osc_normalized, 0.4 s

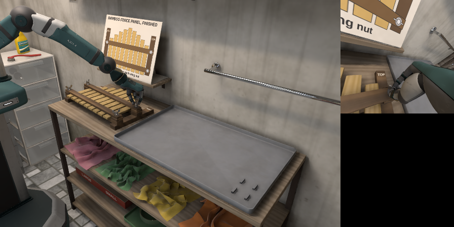R 464 565 91, -9 11 -99, 74 67 0, 4, tips 15 33 124, 16 58 126, 7 45 63. Base. Camera 1364 -254 650, -57 68 -46, 77 64 0

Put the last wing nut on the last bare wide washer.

[0.001, -0.003, -0.026, 0.000, 0.000, 0.000, 1.00, -0.008, -0.048, 0.014, -0.006, 0.051, 0.015, 0.000, 0.000, 0.000, 0.000, 0.000, 0.000]
